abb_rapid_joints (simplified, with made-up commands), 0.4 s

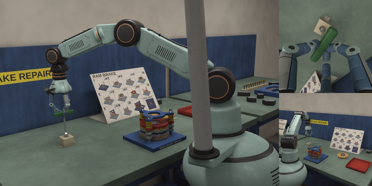R joints -22 50 55 -3 70 30, 605 244 154, 0 -1 -100, 99 -12 0, 10, tips 0 -21 145, 6 6 142, -6 6 142. Torso joints 307. Base. Camera -452 895 491, 66 -72 -21, -74 -67 -3
MoveAbsJ [-22.0,49.7,55.3,-2.7,69.8,30.0], v10, fine, tool0;
g_MoveTo 9.6;
Set_thumb [0.0,-21.0,145.2];
Set_index [5.9,6.5,141.9];
Set_middle [-5.8,6.4,141.9];
Set_torso [306.5];
Set_base [0.0,0.0,0.0];

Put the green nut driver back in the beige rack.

MoveAbsJ [-22.0,49.9,55.8,-2.7,69.3,30.0], v10, fine, tool0;
g_MoveTo 18.0;
Set_thumb [0.0,14.9,119.4];
Set_index [-2.2,-17.6,128.8];
Set_middle [2.2,-17.7,128.9];
Set_base [0.1,0.0,0.0];
